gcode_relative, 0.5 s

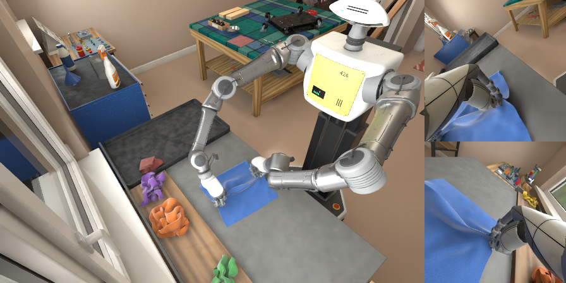R 705 -58 56, 0 1 -100, 2 100 1, 0, tips 18 44 133, 24 59 135, 6 60 135, -11 54 131. L 463 -45 66, 0 -2 -100, 1 100 -2, 0, tips 17 -41 135, 24 -54 136, 6 -53 136, -11 -52 131. Base. Camera 1027 448 1061, -37 -59 -72, -81 59 -7

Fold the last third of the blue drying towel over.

T1 G91 G1 X-2.5 Y-19.7 Z29.3 A0.0 B0.0 C0.0 S0.5
T2 G91 G1 X-3.2 Y-21.0 Z29.9
